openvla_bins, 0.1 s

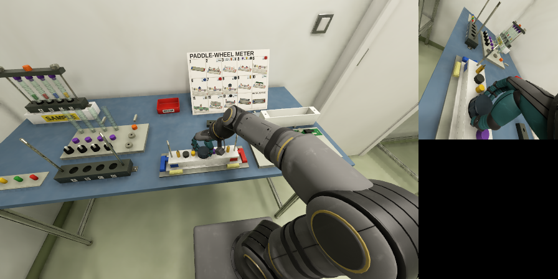R -23 42 593, 0 68 74, -87 -37 33, 45, tips 15 9 105, 20 66 105, 5 66 105. Base. Head -7 47. Camera 530, 0 -68 -73

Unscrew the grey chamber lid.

128 128 128 128 146 147 153 128 128 128 128 128 128 128 129 128 128 128 128 128 128
